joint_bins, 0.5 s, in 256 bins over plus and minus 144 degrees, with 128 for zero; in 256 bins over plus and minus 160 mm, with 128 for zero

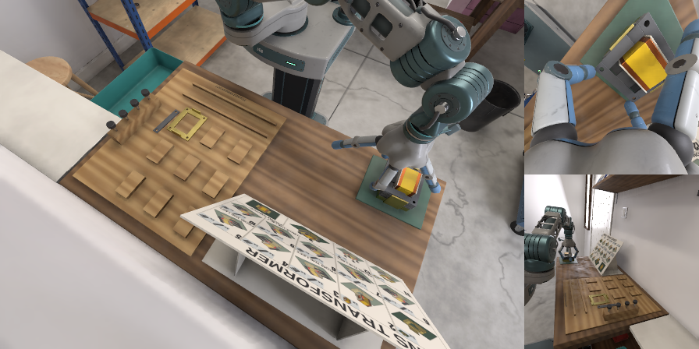R joints 15 -88 55 56 0 68 71, 368 453 65, 0 0 -100, 100 4 0, 78, tips 0 -48 157, 124 0 138, 0 49 158, -124 0 138. Torso joints 589. Base. Camera 758 335 617, -37 -21 -91, -51 86 1

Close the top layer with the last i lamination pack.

125 131 129 126 128 129 128 124 128 128 128 128 128 128 128 128 128 128 128 128 128 128 128 128
